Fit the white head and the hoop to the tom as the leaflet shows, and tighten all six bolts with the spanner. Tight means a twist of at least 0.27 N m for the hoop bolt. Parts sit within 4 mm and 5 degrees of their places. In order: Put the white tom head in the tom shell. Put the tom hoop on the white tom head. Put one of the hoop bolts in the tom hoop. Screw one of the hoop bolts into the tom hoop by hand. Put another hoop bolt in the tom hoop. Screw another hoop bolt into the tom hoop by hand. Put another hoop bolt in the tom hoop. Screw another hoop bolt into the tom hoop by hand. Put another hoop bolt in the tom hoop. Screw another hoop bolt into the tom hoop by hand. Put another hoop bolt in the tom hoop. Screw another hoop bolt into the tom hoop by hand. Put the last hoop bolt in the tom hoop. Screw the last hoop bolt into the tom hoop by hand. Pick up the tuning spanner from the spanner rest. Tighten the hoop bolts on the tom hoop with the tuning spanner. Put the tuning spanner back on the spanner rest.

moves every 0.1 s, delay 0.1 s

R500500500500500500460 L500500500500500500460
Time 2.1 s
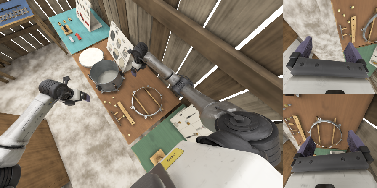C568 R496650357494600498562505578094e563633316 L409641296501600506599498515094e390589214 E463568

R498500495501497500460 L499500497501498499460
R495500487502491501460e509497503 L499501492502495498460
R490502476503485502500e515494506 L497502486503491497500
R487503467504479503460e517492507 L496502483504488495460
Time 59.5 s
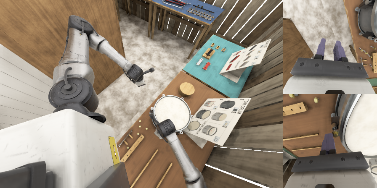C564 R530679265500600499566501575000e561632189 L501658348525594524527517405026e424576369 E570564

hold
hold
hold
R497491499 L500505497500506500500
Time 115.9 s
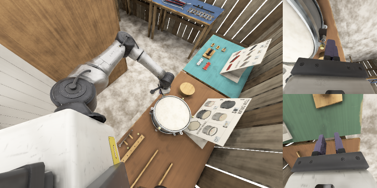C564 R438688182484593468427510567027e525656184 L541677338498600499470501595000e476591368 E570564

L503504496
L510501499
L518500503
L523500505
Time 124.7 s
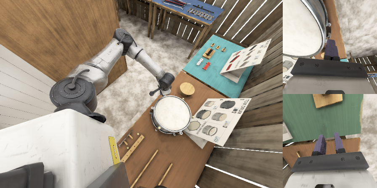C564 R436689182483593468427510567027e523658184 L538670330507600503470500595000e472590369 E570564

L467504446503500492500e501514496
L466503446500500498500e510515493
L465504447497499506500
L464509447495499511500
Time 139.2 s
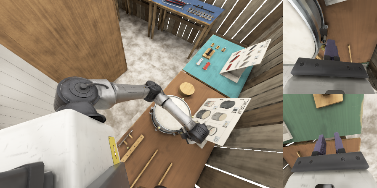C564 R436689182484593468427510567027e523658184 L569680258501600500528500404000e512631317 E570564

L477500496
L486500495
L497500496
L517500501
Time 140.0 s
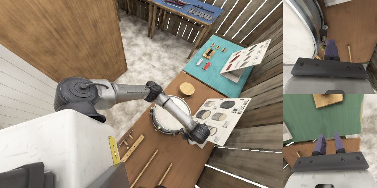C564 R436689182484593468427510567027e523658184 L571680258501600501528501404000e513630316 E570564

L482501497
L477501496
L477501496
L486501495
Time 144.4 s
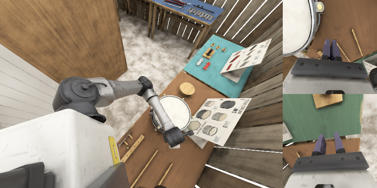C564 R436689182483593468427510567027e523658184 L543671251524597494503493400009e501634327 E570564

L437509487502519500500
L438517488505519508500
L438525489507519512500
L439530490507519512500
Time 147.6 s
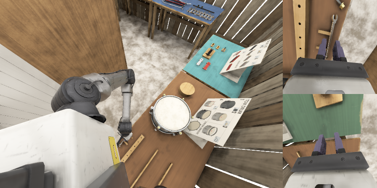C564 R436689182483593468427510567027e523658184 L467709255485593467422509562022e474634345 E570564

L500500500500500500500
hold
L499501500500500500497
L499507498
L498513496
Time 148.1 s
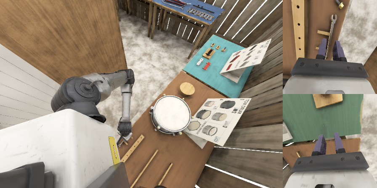C564 R436689182483593468427510567027e523658184 L466710255485593467422510562022e473634345 E570564

L498515496
L499513498500499500497e492507495
L499511499e489507496
L499508499e491505497
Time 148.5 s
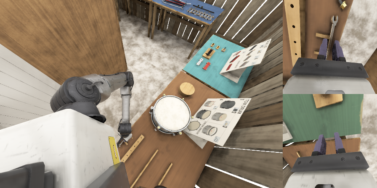C564 R436689182483593468427510567027e523658184 L466716253485593467422509562018e471637342 E570564

L500507499e495504497
L501506500
L500504500
L500501500
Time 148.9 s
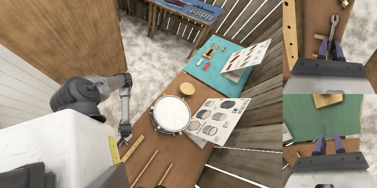C564 R436689182483593468427510567027e523658184 L466719253485593467422509562018e469639341 E570564

hold
L500500500500500500497
hold
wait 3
L500500500500500500497
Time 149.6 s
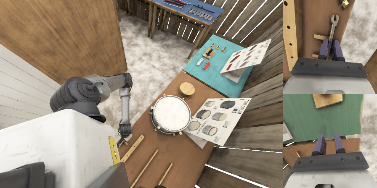C564 R436689182483593468427510567027e523658184 L466719253485593467422509562015e469639341 E570564

hold
L500500500500500500497
hold
L500500500500500500497
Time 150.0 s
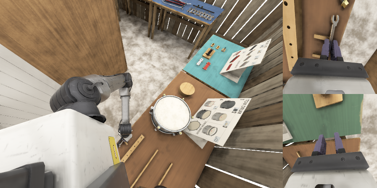C564 R436689182483593468427510567027e523658184 L466719253485593467422509562009e469639341 E570564

hold
hold
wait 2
L500495500502500503500
L501490500505501506500
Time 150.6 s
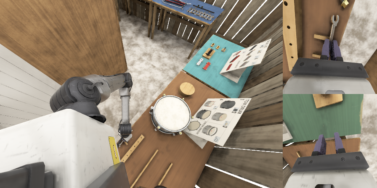C564 R436689182483593468427510567027e523658184 L465719253484593467422509562008e469639341 E570564

L505491497508501509500
L509496494510502512500
L512499491511502514500
L512500491511502514500
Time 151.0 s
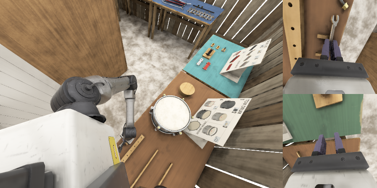C564 R436689182484593468427510567027e523658184 L468716252470593479423489563008e477640337 E570564

L508501493509501511500
L506502496506501506500
L503503499503500503500
L501504500501500501509
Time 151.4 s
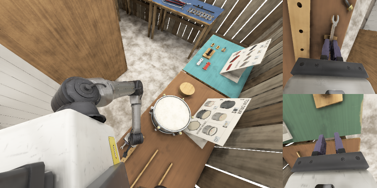C564 R436689182484593468427510567027e523658184 L471716249457590490427472562008e487642328 E570564

hold
hold
hold
L500500500
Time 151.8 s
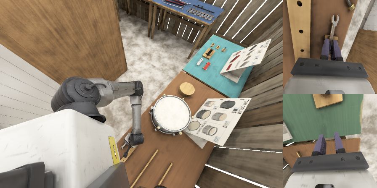C564 R436689182483593468427510567027e523658184 L471717249457590491427471562014e487643327 E570564

hold
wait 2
L502493499499499500500
L502486497497497500506
L496485497491491498500
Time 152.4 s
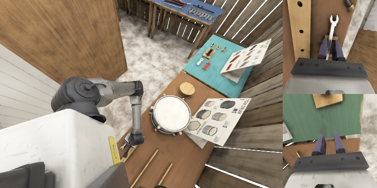C564 R436689182483593468427510567027e523658184 L472716249457590490427471562017e487642328 E570564

L487487495485484496500
L477487493478476496500
L471485490474470496500
L466484488472466498500
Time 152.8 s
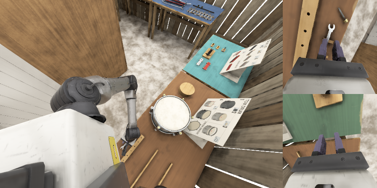C564 R436689182483593468427510567027e523658184 L467710246466586462413487548023e473640339 E570564

L466485487471466499500
L472491490473470499500
L479498495477476499500
L487501498482483498500
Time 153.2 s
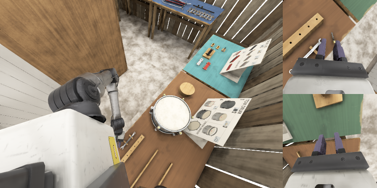C564 R436689182483593468427510567027e523658184 L453704241496562422400500504023e442635347 E570564

L492502499488489499500
L496502500494494500500
hold
hold
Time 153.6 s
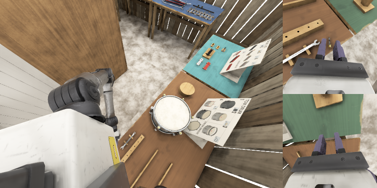C564 R436689182483593468427510567027e523658184 L449705240513546412401500486023e438635347 E570564

hold
L499508496500497500496
L498515491500494500500
L496519489500493500500
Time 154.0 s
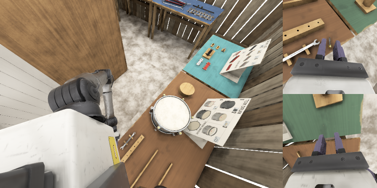C564 R436690182484593468427510567027e523658184 L449707239515546413402500483023e436635346 E570564

L497519491500494500500
L499515494500496500500
L500510497500497499500
L500508500
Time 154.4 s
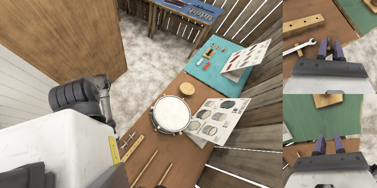C564 R436689182483593468427510567027e523658184 L448714236522546414403500475019e431640339 E570564

L500507500500500500500
L501505500
hold
hold
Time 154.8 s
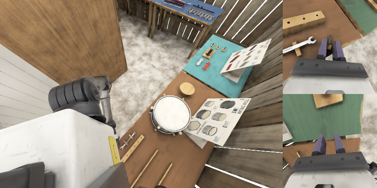C564 R436689182484593468427510567027e523658184 L448717236523545414403501475019e432642338 E570564

hold
L500500500500500500480
hold
hold
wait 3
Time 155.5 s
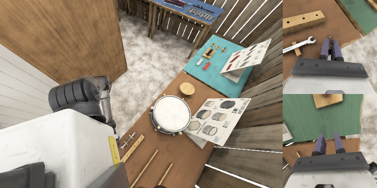C564 R436689182483593468427510567027e523658184 L448716236523545414403501475010e432642338 E570564

hold
hold
L500492500
L500483501
L500477501
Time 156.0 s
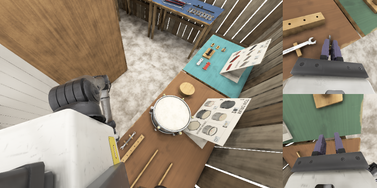C564 R436689182484593468427510567027e523658184 L448714236523546414403500475009e431641338 E570564

L503474501501500500500
L515475504504501502500
L529479509507502504500
L544484514510503506500
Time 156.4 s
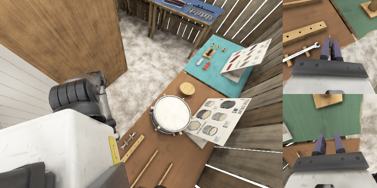C564 R436689182483593468427510567027e523658184 L453704237521550416403499476009e424636341 E570564

L553488518512504507500
L557489521514504507500
L557487522515505507500
L553482524517507508500e546503507
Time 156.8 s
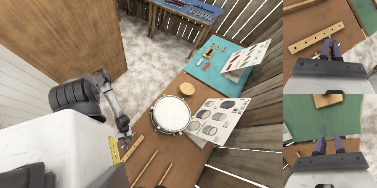C564 R436689182484593468427510567027e523658184 L475698246510567426402493481009e430636344 E570564

L549477526519509509500e553499508
L543470530521510511500
L536463532522512511500
L528457534523515511500
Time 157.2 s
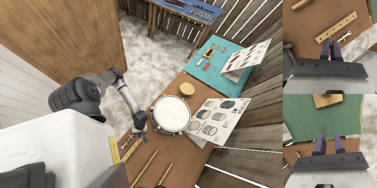C564 R436690182484593468427510567027e523658184 L495687258490585448402483491009e452635347 E570564

L523454535524516511500
L521454539525516509500
L521458544527517505500e550470505
L522471550527517496500e541456514
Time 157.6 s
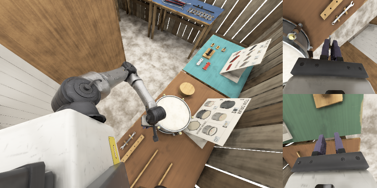C564 R436690182484593468427510567027e523658184 L506667274471595486404471505009e475627350 E570564

L523485554526516487500e530444521
L520498552522514481500e510453521
L517506545516512480500e490474517
L512512532511509483500e483491512
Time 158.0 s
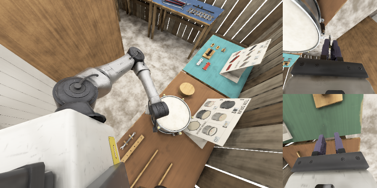C564 R436690182484593468427510567027e523658184 L515661297492596525403487519009e487607357 E570564

L508514522508506488500
L504516511504503493500
L501516504
L500510501
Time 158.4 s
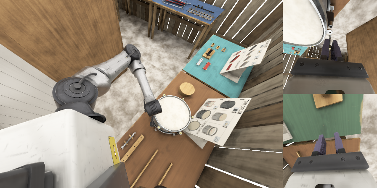C564 R436689182483593468427510567027e523658184 L518667305509593534403500525009e482605361 E570564

hold
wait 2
L501501500
L501502500
L501503500
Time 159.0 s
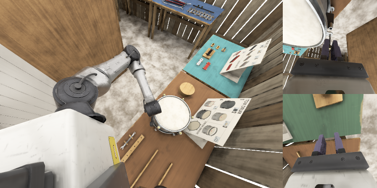C564 R436689182483593468427510567027e523658184 L518669305509594534403500525009e481606360 E570564

L500504500
L500504500
L500504500
L500505500
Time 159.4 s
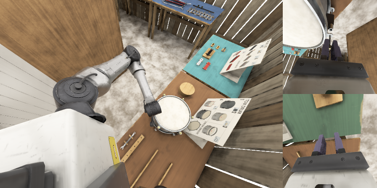C564 R436689182483593468427510567027e523658184 L519671305509594534403500525009e481607360 E570564

L499505500
L500505500
L500505500
L500505500
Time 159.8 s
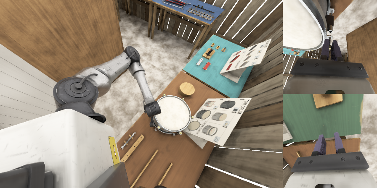C564 R436689182483593468427510567027e523658184 L518673305509594534403500525009e481608360 E570564

L500505500
L500505500
L499504500
L499504500
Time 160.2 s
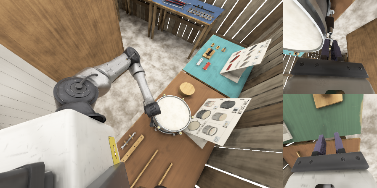C564 R436689182484593468427510567027e523658184 L519675305509594534403500525009e481609359 E570564

L500505500
L501504500500500500514
L501502500500500500505
hold
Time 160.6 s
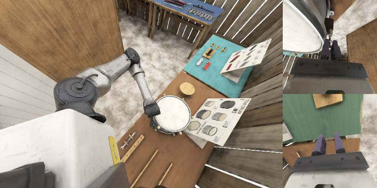C564 R436689182483593468427510567027e523658184 L518677305509594534403500525009e481610359 E570564

L500500500
hold
hold
R500500500
